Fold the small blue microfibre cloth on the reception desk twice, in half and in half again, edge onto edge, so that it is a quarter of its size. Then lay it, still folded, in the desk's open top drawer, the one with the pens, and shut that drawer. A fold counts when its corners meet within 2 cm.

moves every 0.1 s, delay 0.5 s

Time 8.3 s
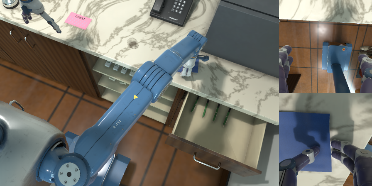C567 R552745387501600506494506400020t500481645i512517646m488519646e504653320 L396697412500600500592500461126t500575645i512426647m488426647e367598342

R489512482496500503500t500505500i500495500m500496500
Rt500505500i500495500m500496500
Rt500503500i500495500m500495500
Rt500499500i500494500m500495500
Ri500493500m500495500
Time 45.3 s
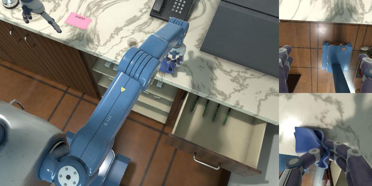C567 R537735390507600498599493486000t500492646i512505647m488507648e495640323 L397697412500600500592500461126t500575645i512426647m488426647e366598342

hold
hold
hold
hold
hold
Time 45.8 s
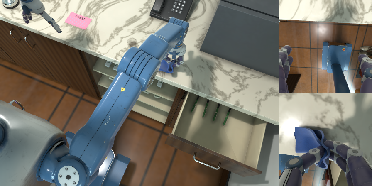C567 R537735390507600498599493486000t500492646i512505647m488507648e495640323 L397697412500600500592500461126t500575645i512426647m488426647e366598342

hold
hold
hold
hold
hold
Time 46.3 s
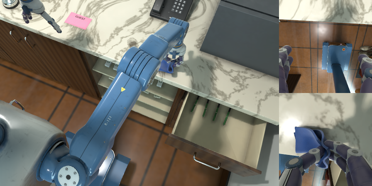C567 R537735390507600498599493486000t500492646i512505647m488507648e495640323 L397697412500600500592500461126t500575645i512426647m488426647e366598342

hold
hold
hold
hold
hold
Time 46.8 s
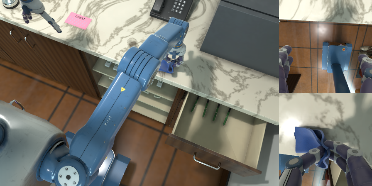C567 R537735390507600498599493486000t500492646i512505647m488507648e495640323 L397697412500600500592500461126t500575645i512426647m488426647e366598342

hold
hold
hold
hold
hold
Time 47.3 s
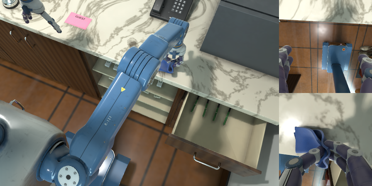C567 R537735390507600498599493486000t500492646i512505647m488507648e495640323 L397697412500600500592500461126t500575645i512426647m488426647e366598342

hold
hold
hold
hold
hold
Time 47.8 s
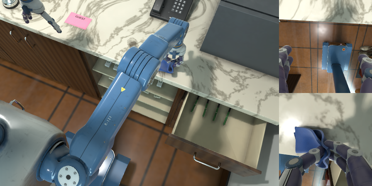C567 R537735390507600498599493486000t500492646i512505647m488507648e495640323 L397697412500600500592500461126t500575645i512426647m488426647e366598342

hold
hold
hold
hold
hold
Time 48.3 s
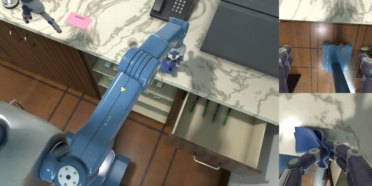C567 R537735390507600498599493486000t500492646i512505647m488507648e495640323 L397697412500600500592500461126t500575645i512426647m488426647e366598342

hold
hold
hold
hold
hold
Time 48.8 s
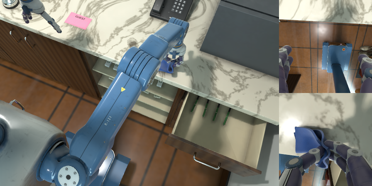C567 R537735390507600498599493486000t500492646i512505647m488507648e495640323 L397697412500600500592500461126t500575645i512426647m488426647e366598342

hold
hold
hold
hold
hold
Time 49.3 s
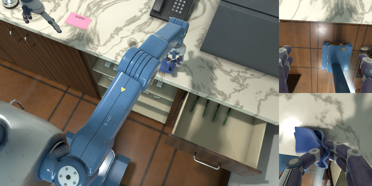C567 R537735390507600498599493486000t500492646i512505647m488507648e495640323 L397697412500600500592500461126t500575645i512426647m488426647e366598342

hold
hold
hold
hold
hold
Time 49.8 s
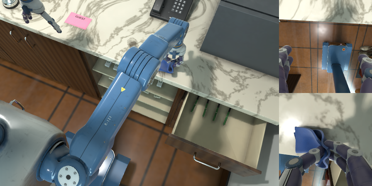C567 R537735390507600498599493486000t500492646i512505647m488507648e495640323 L397697412500600500592500461126t500575645i512426647m488426647e366598342

hold
hold
hold
hold
hold
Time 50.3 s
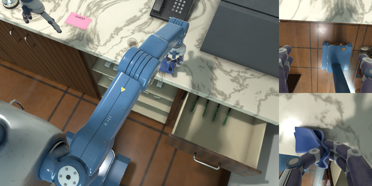C567 R537735390507600498599493486000t500492646i512505647m488507648e495640323 L397697412500600500592500461126t500575645i512426647m488426647e366598342

hold
hold
hold
hold
hold
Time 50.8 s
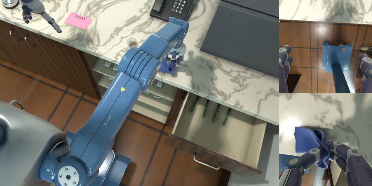C567 R537735390507600498599493486000t500492646i512505647m488507648e495640323 L397697412500600500592500461126t500575645i512426647m488426647e366598342

hold
hold
hold
hold
hold
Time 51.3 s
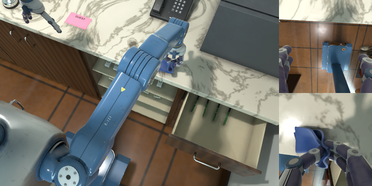C567 R537735390507600498599493486000t500492646i512505647m488507648e495640323 L397697412500600500592500461126t500575645i512426647m488426647e366598342

hold
hold
hold
hold
hold
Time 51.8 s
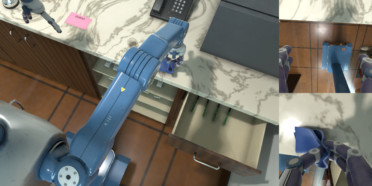C567 R537735390507600498599493486000t500492646i512506647m488507648e495640323 L397697412500600500592500461126t500575645i512426647m488426647e366598342

hold
hold
hold
hold
hold
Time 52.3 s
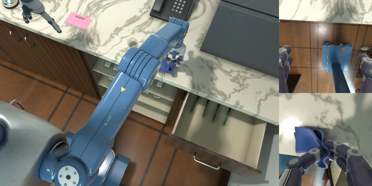C567 R537735390507600498599493486000t500492646i512506647m488507648e495640323 L397697412500600500592500461126t500575645i512426647m488426647e366598342

hold
hold
hold
hold
hold
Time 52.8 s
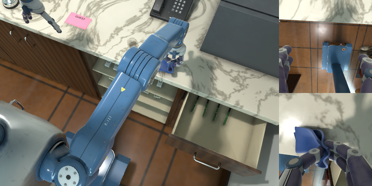C567 R537735390507600498599493486000t500492646i512506647m488507648e495640323 L397697412500600500592500461126t500575645i512426647m488426647e366598342

hold
hold
hold
hold
hold
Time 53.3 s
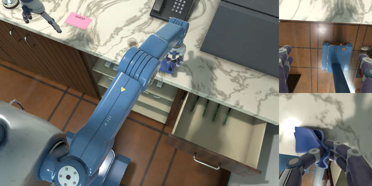C567 R537735390507600498599493486000t500492646i512506647m488507648e495640323 L397697412500600500592500461126t500575645i512426647m488426647e366598342

hold
hold
hold
hold
hold
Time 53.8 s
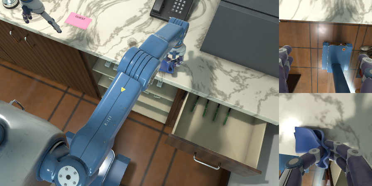C567 R537735390507600498599493486000t500492646i512506647m488507648e495640323 L397697412500600500592500461126t500575645i512426647m488426647e366598342

hold
hold
hold
hold
hold
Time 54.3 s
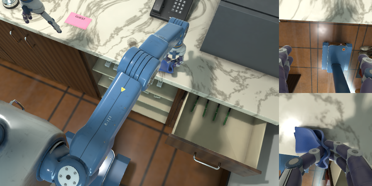C567 R537735390507600498599493486000t500492646i512506647m488507648e495640323 L397697412500600500592500461126t500575645i512426647m488426647e366598342

hold
hold
hold
hold
hold
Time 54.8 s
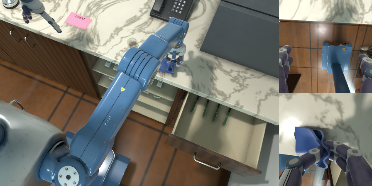C567 R537735390507600498599493486000t500492646i512506647m488507648e495640323 L397697412500600500592500461126t500575645i512426647m488426647e366598342

hold
hold
hold
hold
hold
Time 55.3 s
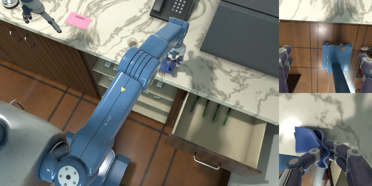C567 R537735390507600498599493486000t500492646i512506647m488507648e495640323 L397697412500600500592500461126t500575645i512426647m488426647e366598342

R502507488
R509512486498501502500
R511516484500502507500
R508517483502503511500
R504520481503505515500
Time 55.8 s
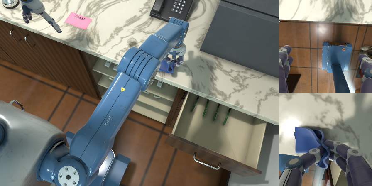C567 R537735390507600498599493486000t500492646i512506647m488507648e495640323 L397697412500600500592500461126t500575645i512426647m488426647e366598342

R499519482503505515500
R494514483501503511500
R491509485499501505500
hold
hold
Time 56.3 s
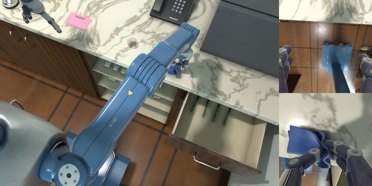C567 R543740388497600501598503483000t500492646i512505647m488507648e500646321 L397697413500600500592500461126t500575645i512426647m488426647e366598342

hold
hold
R488509484
R488509483
hold
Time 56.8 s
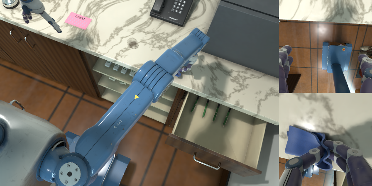C567 R545742387487599506597514480000t500492646i512505647m488507647e505652319 L397697413500600500592500461126t500575645i512426647m488426647e366598342

hold
hold
Rt500530480i500477487m500476486
Rt500513491i500492494m500491493
R490507484t500493498i500510499m500509498
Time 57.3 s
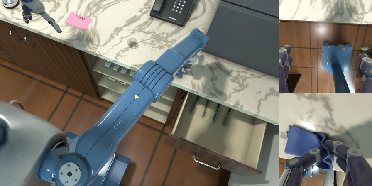C567 R545742387487599506597514480000t500492646i512505647m488507647e505652319 L397697412500600500592500461126t500575645i512426647m488426647e366598342

R491506484t500485500i500516500m500515500
R492505483t500483501i500517501m500516501
R493505483t500488501m500511501
R496505483497501501500t500496500i500504500m500504500
R499506482498501499500t500501500m500499500
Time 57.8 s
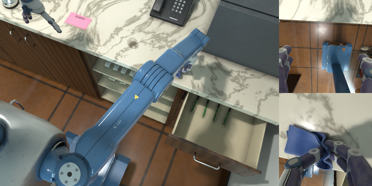C567 R545742387487599506597514480000t500492645i512506647m488507647e505652319 L397697412500600500592500461126t500575645i512426647m488426647e366598342

R501506481498500498500i500499500m500499500
R503505482498500497500i500499500m500499500
R503504483498500497500
R503501483499501497500
R498494485499501498500
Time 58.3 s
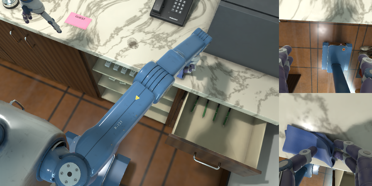C567 R548741386488599506597513479031t500475645i512523647m488523647e506652319 L397697412500600500592500461126t500575645i512426647m488426647e366598342

R492487487498500500500
R481485489497500504500
R474486490497500508500
R472492490497500509500
R476497490498499507500
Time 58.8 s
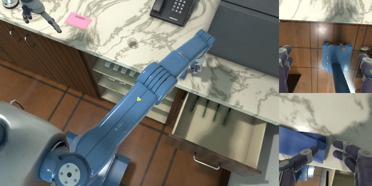C567 R554740385495600508598506479028t500477645i512522646m488522647e507650317 L397697413500600500592500461126t500575645i512426647m488426647e366598342

R482503488
R487506487497500503500
R490507487
hold
hold
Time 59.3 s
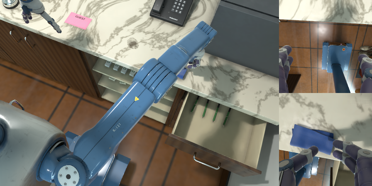C567 R550729386491599509597510479028t500477645i512522646m488522647e506643315 L396697412500600500592500461126t500575645i512426647m488426647e366598342

R491508489498496502500t500506499i500496499m500495499
R490509489498492501500t500502500i500498500m500498500
R488510490497487500500t500508497i500494498m500493498
R487511491497483499500t500499501i500500501m500500501
R486512491498482499500t500498501m500501501
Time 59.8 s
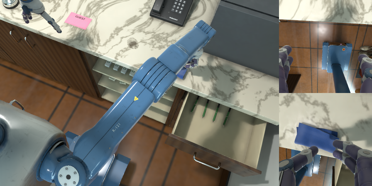C567 R547728386489599508597513480028t500477645i512522646m488522647e505642315 L397697413500600500592500461126t500575645i512426647m488426647e366598342

R486513490498482499500i500502501
R487513489497481499500m500501500
R487512489497482500500
R487512489497482500500
R487513489497481499500
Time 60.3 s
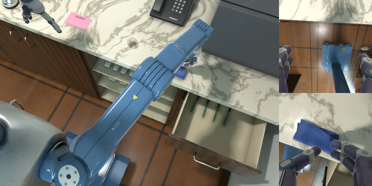C567 R546730387490599506600510500020t500482644i512519646m488518646e504644317 L397697412500600500592500461126t500575645i512426647m488426647e366598342

R486514489497481499500
R486513489498482499500
R486513489498482500500
R487512488497481499500
R487513488497481499500
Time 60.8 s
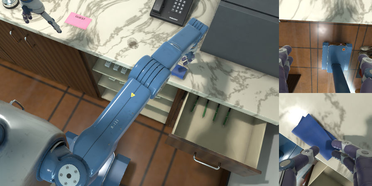C567 R544732388493600503595506529023t500479645i512520647m488520647e502646320 L397697412500600500592500461126t500575645i512426647m488426647e366598342

R488512488497481499500
R488513488497482499500
R489513488497483499500
R489517488497488500500
R489522487
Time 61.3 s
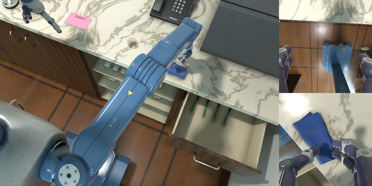C567 R543734390498600502578500562024t500479645i512520647m488520647e500646321 L397697412500600500592500461126t500575645i512426647m488426647e366598342

R489524486497499502500
R490522485
R491520485
R490519484
R490515483
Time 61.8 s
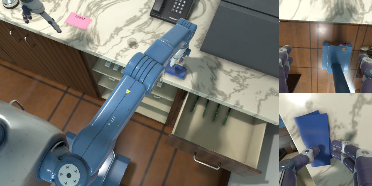C567 R541738392502600501558498581024t500479645i512520647m488520647e498647323 L396697412500600500592500461126t500575645i512426647m488426647e366598342

hold
hold
Rt500498501
Rt500503501i500495500m500495500
hold
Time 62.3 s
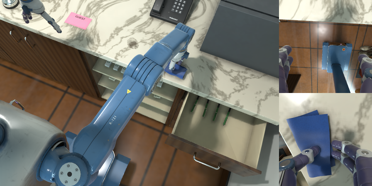C567 R541744392502600501558498581023t500479645i512520647m488520647e498652324 L397697412500600500592500461126t500575645i512426647m488426647e366598342

Rt500504500i500495500m500495500
Rt500505500i500495500m500495500
Rt500505500i500495500m500495500
Rt500505500i500495500m500494500
Rt500505500i500495500m500494500
